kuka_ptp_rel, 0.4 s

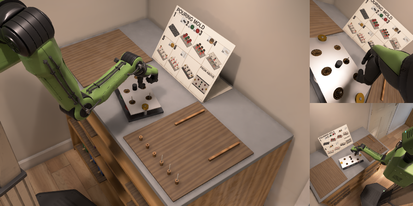R joints 11 2 87 -61 4, 555 -174 108, 0 0 -100, 100 -6 0, 9, tips 17 30 107, 18 64 108, 7 43 74, -10 41 66. Torso joints 936. Base. Camera -354 -900 1120, 58 43 -69, 61 -79 1

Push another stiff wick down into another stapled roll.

PTP_REL {A1 -9.65, A2 8.77, A3 10.21, A4 -1.77, A5 14.75}
GRIP(9.0)
